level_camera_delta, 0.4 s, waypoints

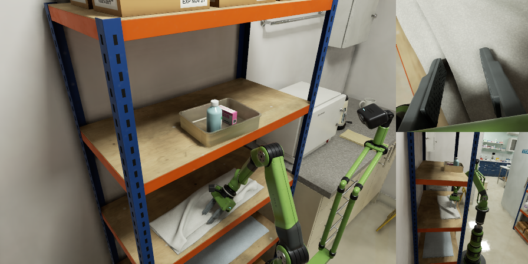R 32 913 828, -62 74 -26, -43 -4 90, 43. Camera 1875, 0 50 86, 100 1 0

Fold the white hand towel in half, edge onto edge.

R500500500500500500490
